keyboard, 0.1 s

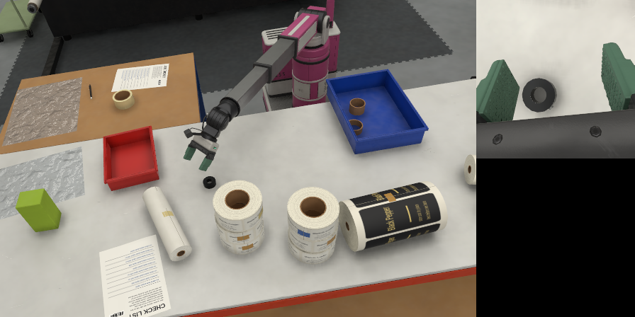R -278 1158 1077, -53 63 -56, -73 0 69, 80. Camera 1772, -7 73 68, 100 10 0

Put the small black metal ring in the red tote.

> d13 f4 s1 q1
